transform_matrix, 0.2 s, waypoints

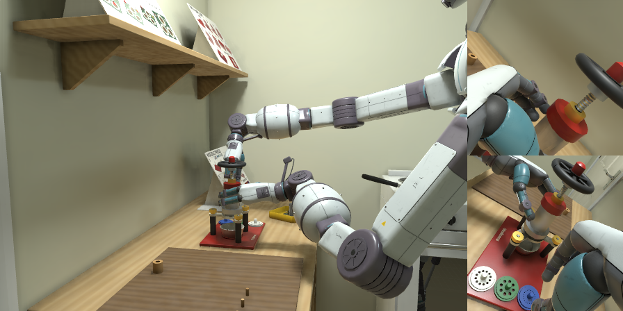R 836 -313 168, 0 0 -100, -5 100 0, 15, tips 22 33 153, 23 83 155, 9 54 93. L 766 -125 155, 79 -50 -35, -54 -84 0, 68, tips 22 -13 154, 34 -102 155, 9 -102 155. Base. Camera 281 1089 457, 37 -92 -12, -93 -37 -1
right matrix: -0.999 -0.046 -0.002 0.836 -0.046 0.999 0.002 -0.313 0.002 0.002 -1.000 0.168; gripper: 0.015; thumb: 0.022 0.033 0.153; index: 0.023 0.083 0.155; middle: 0.009 0.054 0.093
left matrix: 0.296 -0.535 0.791 0.766 -0.182 -0.845 -0.503 -0.125 0.938 0.005 -0.347 0.155; gripper: 0.068; thumb: 0.022 -0.013 0.154; index: 0.034 -0.102 0.155; middle: 0.009 -0.102 0.155
base: 0.000 0.000 0.000

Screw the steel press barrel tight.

right index: 0.023 0.084 0.155
left matrix: 0.314 -0.388 0.866 0.766 -0.131 -0.921 -0.366 -0.129 0.941 0.001 -0.340 0.154; thumb: 0.021 -0.014 0.154; middle: 0.009 -0.101 0.154
